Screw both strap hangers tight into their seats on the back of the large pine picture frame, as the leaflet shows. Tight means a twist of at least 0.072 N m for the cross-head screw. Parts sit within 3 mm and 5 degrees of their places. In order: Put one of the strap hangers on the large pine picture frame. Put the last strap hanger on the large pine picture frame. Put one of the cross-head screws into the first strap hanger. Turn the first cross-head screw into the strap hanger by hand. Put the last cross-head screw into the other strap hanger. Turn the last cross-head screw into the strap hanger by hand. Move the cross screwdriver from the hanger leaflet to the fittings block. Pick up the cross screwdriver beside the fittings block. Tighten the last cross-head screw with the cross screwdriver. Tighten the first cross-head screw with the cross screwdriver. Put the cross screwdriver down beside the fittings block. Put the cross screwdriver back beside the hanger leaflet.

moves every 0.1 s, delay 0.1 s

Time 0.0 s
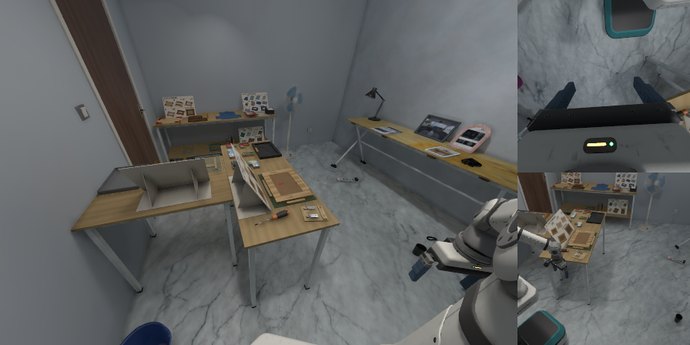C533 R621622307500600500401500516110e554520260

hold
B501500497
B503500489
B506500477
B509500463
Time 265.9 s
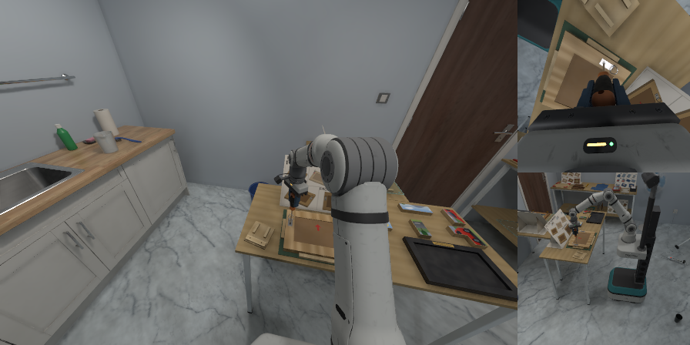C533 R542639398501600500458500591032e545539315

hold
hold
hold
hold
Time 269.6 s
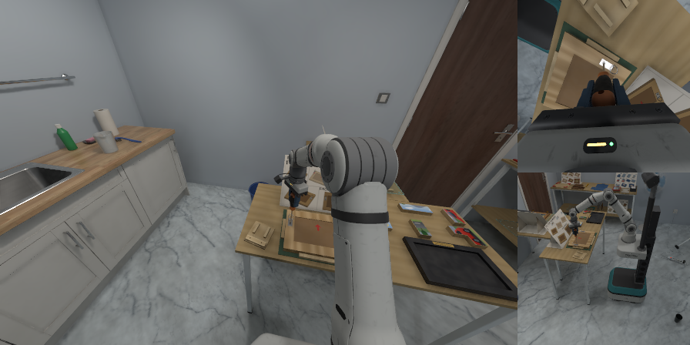C533 R542639398501600500459500591032e545539315

hold
hold
hold
hold
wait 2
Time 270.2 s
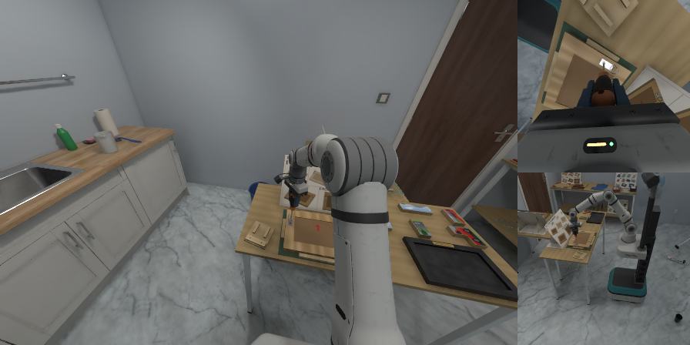C533 R542639398501600500459500591032e545539315

hold
hold
hold
hold
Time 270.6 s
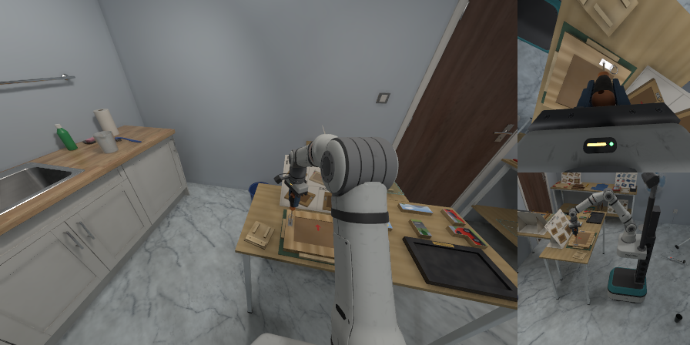C533 R542639398501600500459500591032e545539315

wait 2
R500503500500501500500
hold
R500503500500501500500
hold
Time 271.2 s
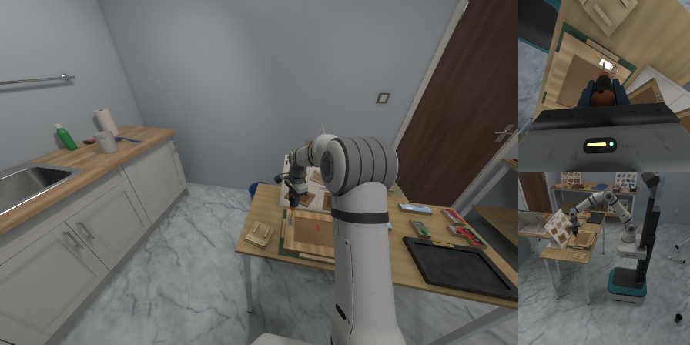C533 R542639398501600500460500592032e545539315

hold
hold
hold
hold
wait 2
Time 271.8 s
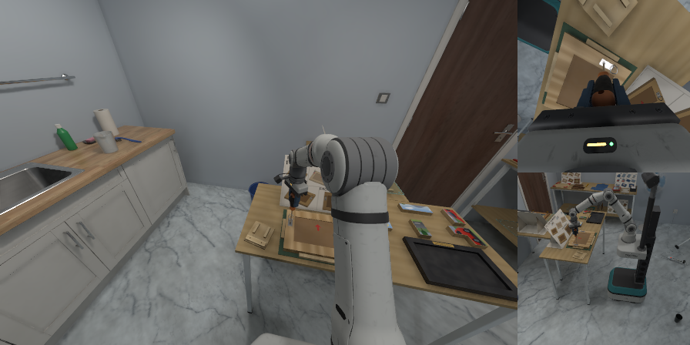C533 R542639398501600500460500592032e545539315

hold
hold
hold
hold
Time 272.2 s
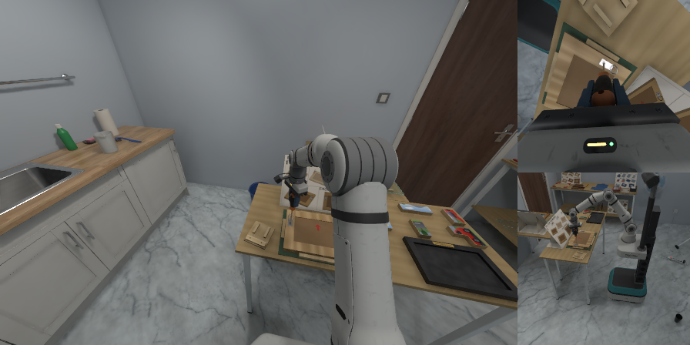C533 R542639398501600500460500592032e545539315

hold
hold
hold
hold
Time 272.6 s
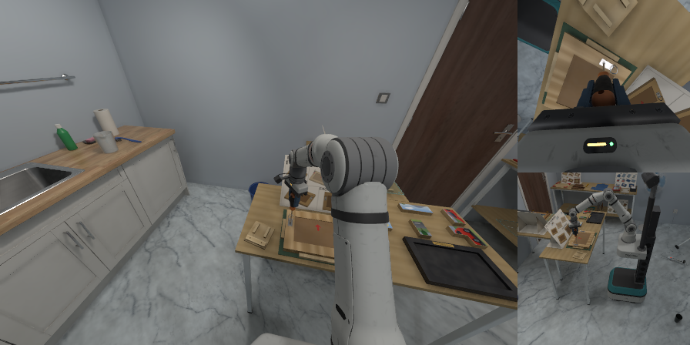C533 R542639398501600500460500592032e545539315

hold
hold
hold
hold
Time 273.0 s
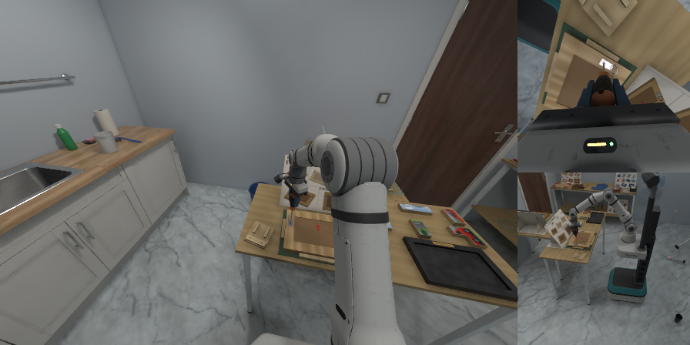C533 R542639398501600500460500592032e545539315

hold
hold
hold
hold
hold
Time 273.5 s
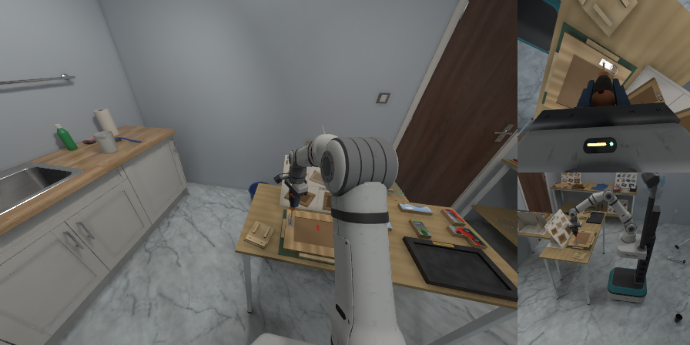C533 R542639398501600500460500592032e545539315

hold
R500503501500501500500
hold
R500503501500501500500
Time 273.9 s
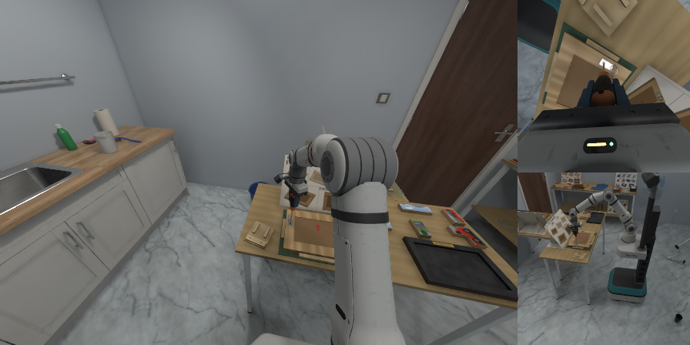C533 R542639398501600500461501592032e545539315

hold
hold
hold
hold
hold
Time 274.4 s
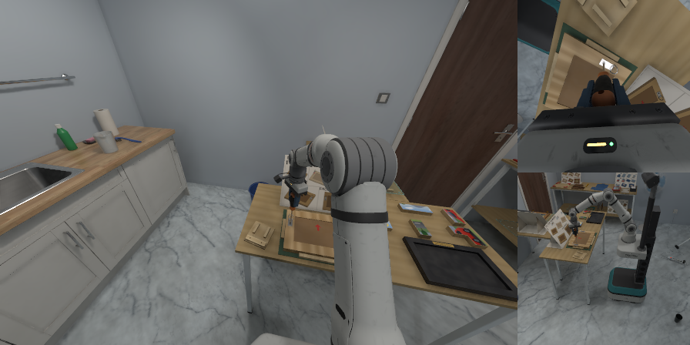C533 R542639398501600500461501592032e545539316

hold
hold
hold
hold
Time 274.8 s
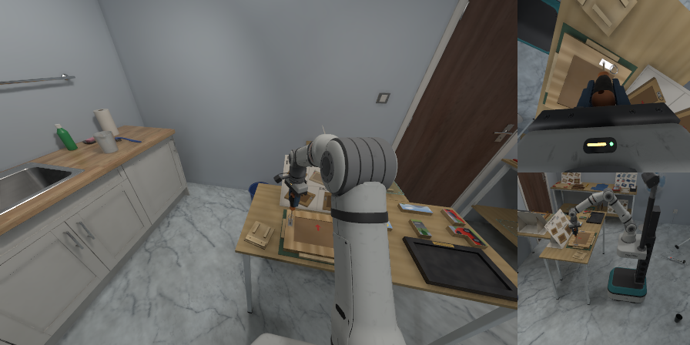C533 R542639398501600500461501592032e545539316

hold
hold
hold
hold
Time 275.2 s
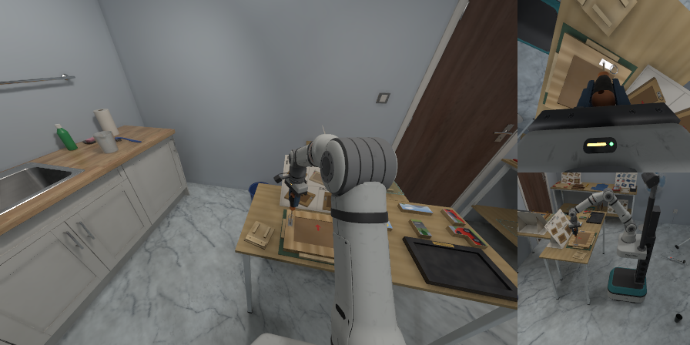C533 R542639398501600500461501592032e545539316

hold
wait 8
R500503500500502500500
R500503500500503500500
R500503500500504500500
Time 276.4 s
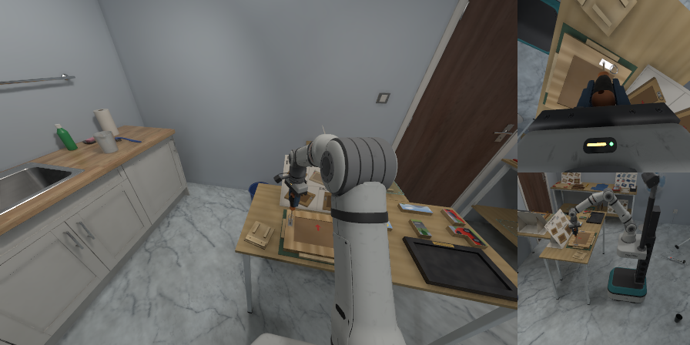C533 R542639398501600500463501593032e545539315

R500503500500504500500
hold
hold
hold
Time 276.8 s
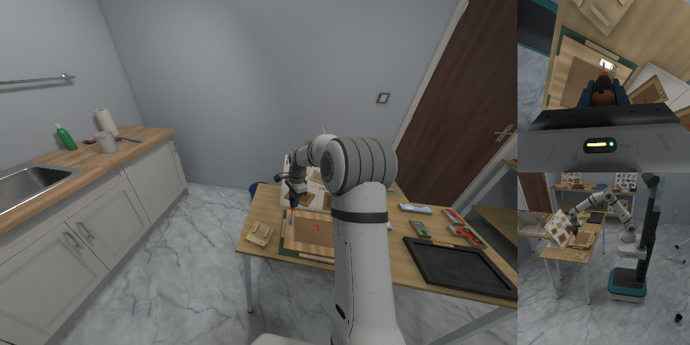C533 R542639398501600500466501594032e545539315

hold
hold
hold
hold
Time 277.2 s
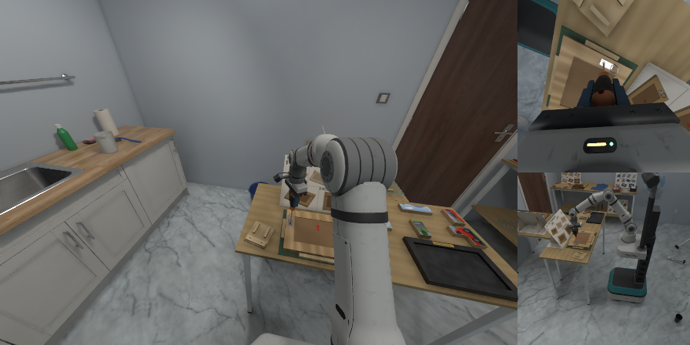C533 R542639398501600500466501594032e545539315

hold
hold
hold
hold
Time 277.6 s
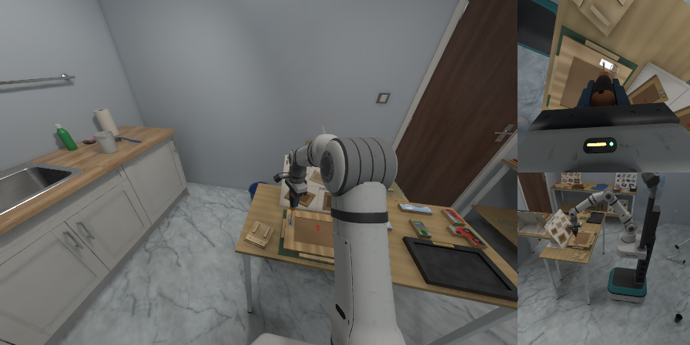C533 R542639398501600500466501594032e545539315

hold
R500499500
R501494500
R503488500
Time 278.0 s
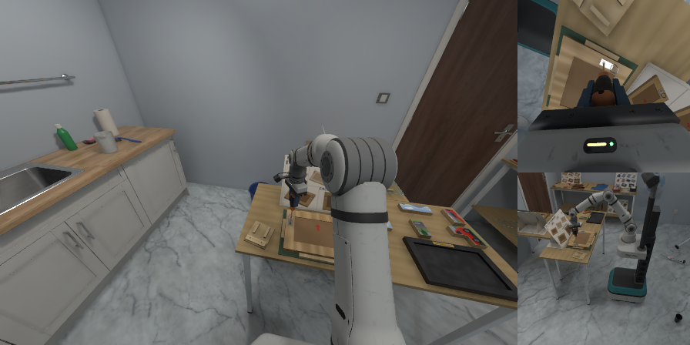C533 R542639398501600499466501594032e545539315

R506482499
R512483496501498500500
R519487495500495500500
R525492493500492500500
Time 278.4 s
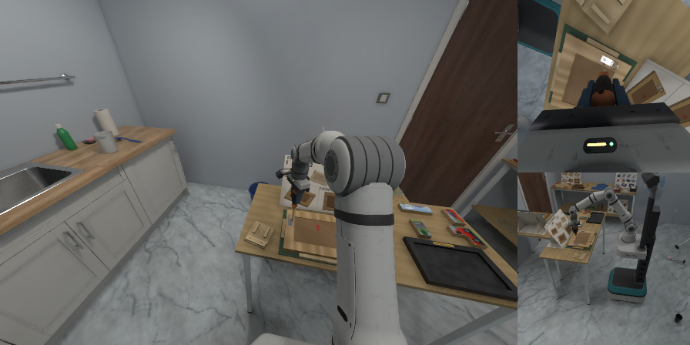C533 R547633397501600500463500593032e547537312

R528497493500489500500
R528499493500487500500
R527498493500486500500
R527497494500486500500
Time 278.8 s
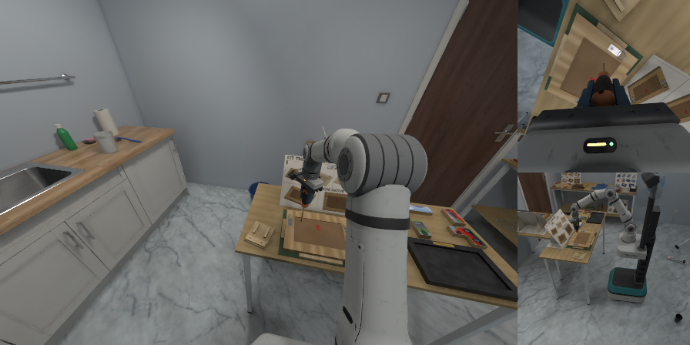C533 R557632395501600500450500586032e551535309

R527498495500486500500
R527499495500486500500
R527499495500487500500
R528499495500487500500
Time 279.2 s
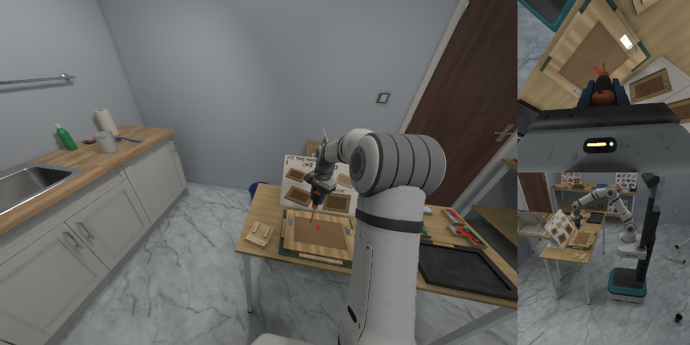C533 R569631393500600501433500574032e556535308

R528500494500486500500
R527500494500486499500
R526500494500487499500
R528499494500487500500
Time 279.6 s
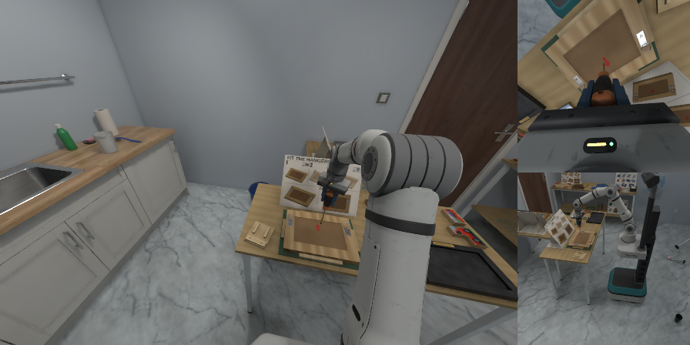C533 R580631390501600501420500560032e560535307

R529500496499486500500
R529500495500486500500
R528501494500487500500
R528500493500487500500
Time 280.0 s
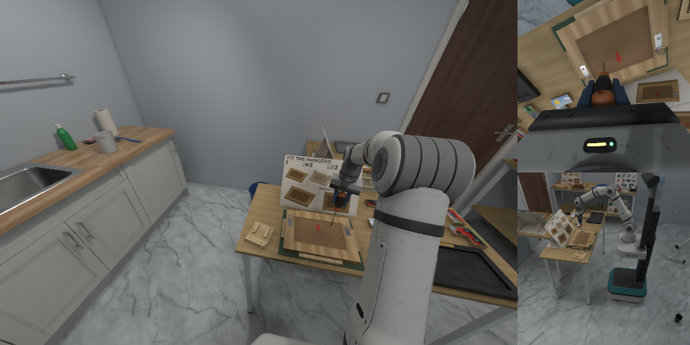C533 R592631388500600501410500543032e565536307

R527500494500487500500
R526499494500487500500
R526500494500488500500
R522505495500492500500
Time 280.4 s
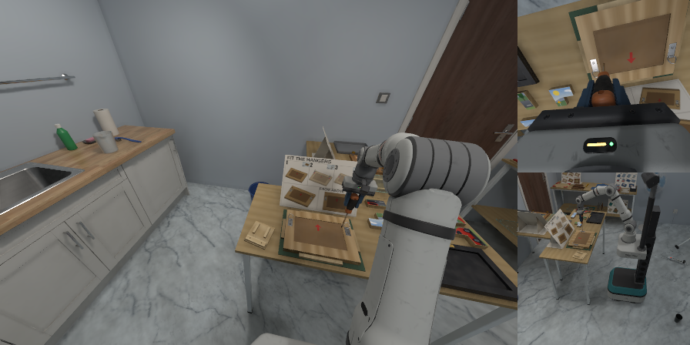C533 R603631386500600501403499525032e570537307

R516511496
R511511497
R507508498
R503504500
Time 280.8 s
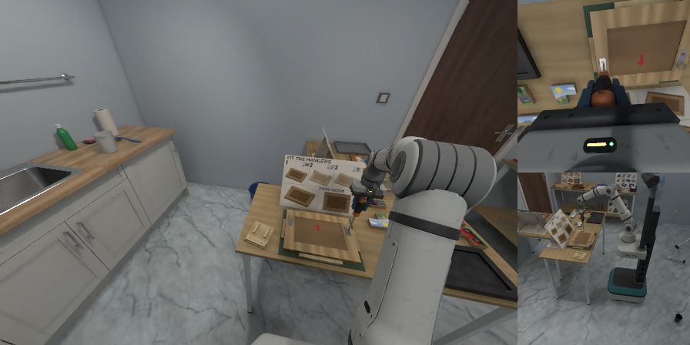C533 R610635385499600500402499520032e573538308

R501502500
hold
hold
hold
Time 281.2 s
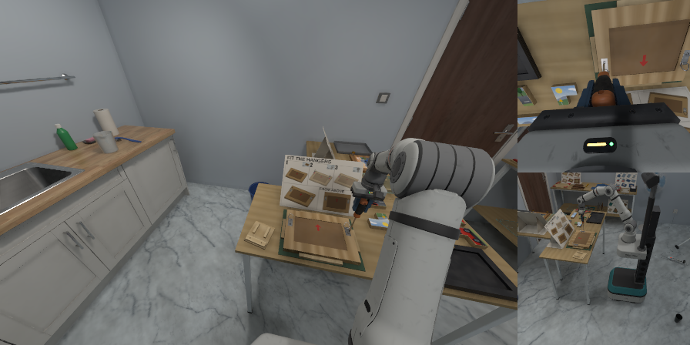C533 R610636385500600500402499520032e573539309

hold
hold
hold
R499500501
hold
hold
R500500500
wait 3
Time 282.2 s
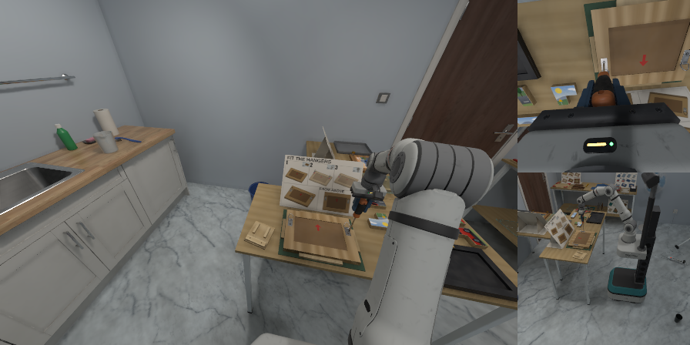C533 R610637385500600500402499520032e573539309

hold
hold
hold
hold
hold
hold
R500499499
R500498499
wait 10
R500500500
R500501500
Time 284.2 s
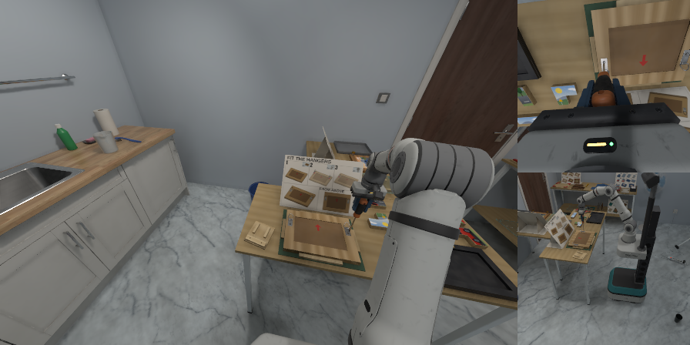C533 R610636385500600500402499520032e573539309

hold
R499501500
R499501500
R500502500
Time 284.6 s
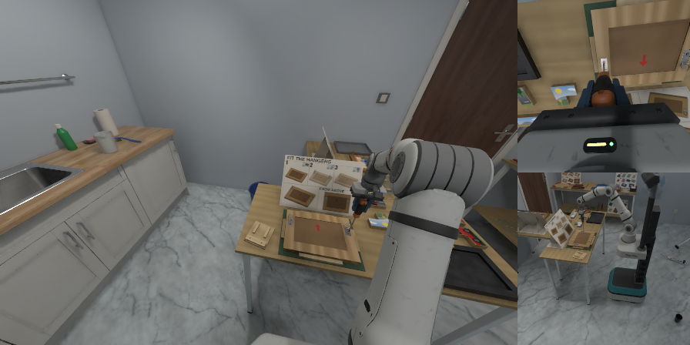C533 R610637385500600500402499520032e573539309

R500502499
R500502499
R500501500
R500501500
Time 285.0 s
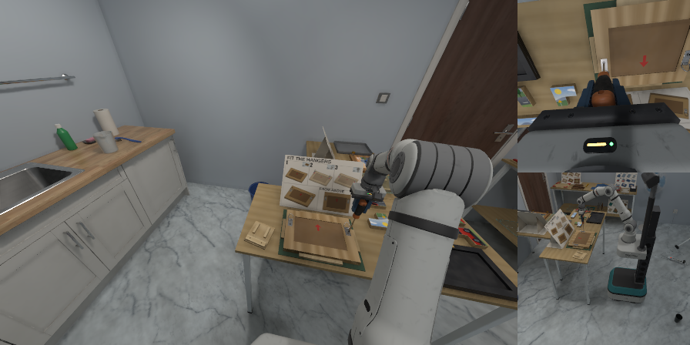C533 R610638385500600500402499520032e573539309

R500501500
R500501500
R500501500
R500502500
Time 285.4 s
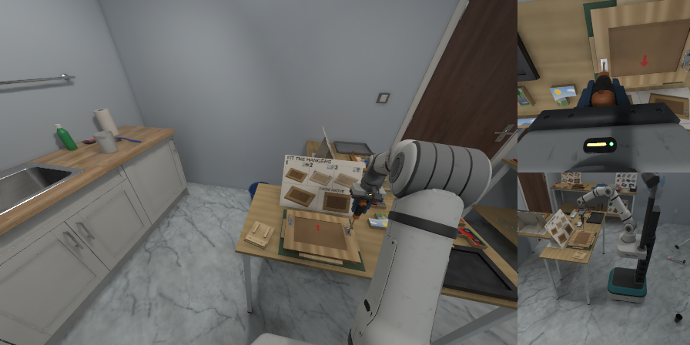C533 R610638385500600501402499520032e574539310

hold
R500502500
R500500500
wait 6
R500501500
hold
R500502500
hold
R500502499
hold
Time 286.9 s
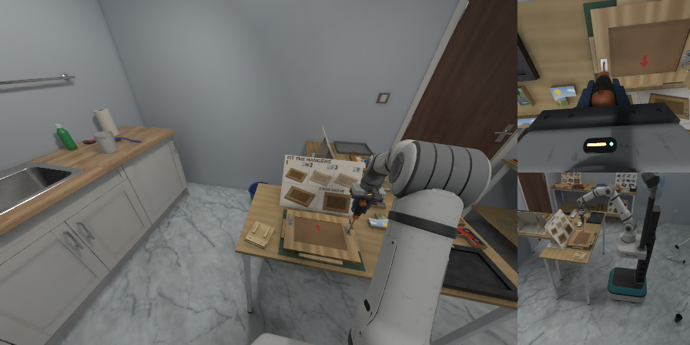C533 R610638385500600501402499520032e574539309

hold
R500501500
hold
R500502500
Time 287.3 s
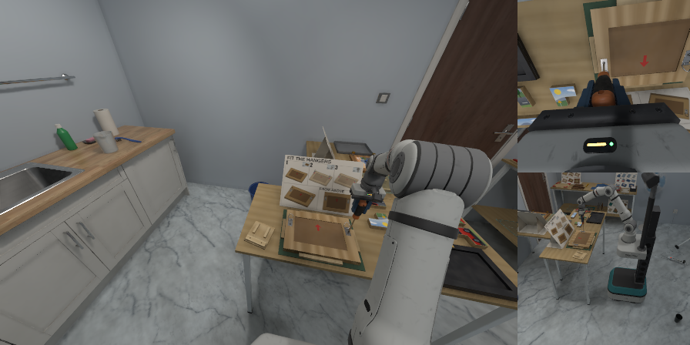C533 R610638385500600501402499520032e574539309

hold
R500501501
hold
R500502501
hold
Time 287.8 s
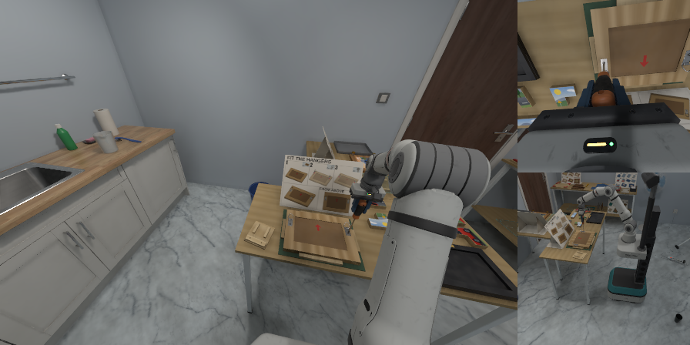C533 R610638385500600500402500520032e574540310

hold
R500502500
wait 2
R500501500
hold
R499502500
hold
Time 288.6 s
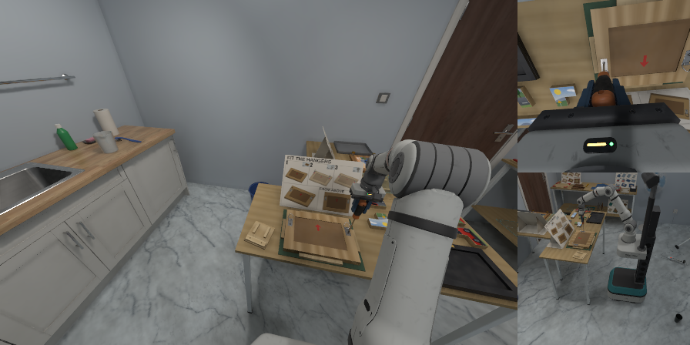C533 R610638385500600500402499520032e574539310

hold
R500501500
hold
R501502500
hold
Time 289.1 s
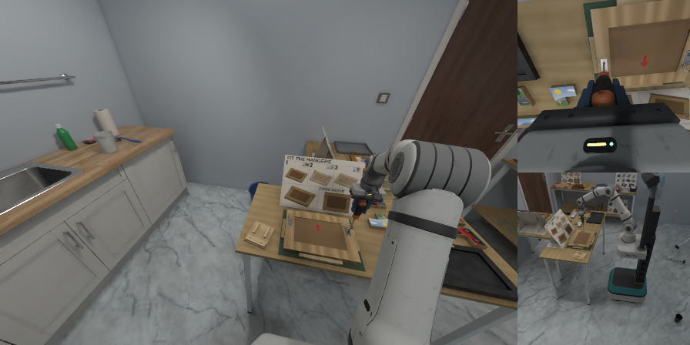C533 R610638385500600500402500520032e574539310

hold
hold
hold
hold
R500501500
hold
R500502500
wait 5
R500499500
R500498500
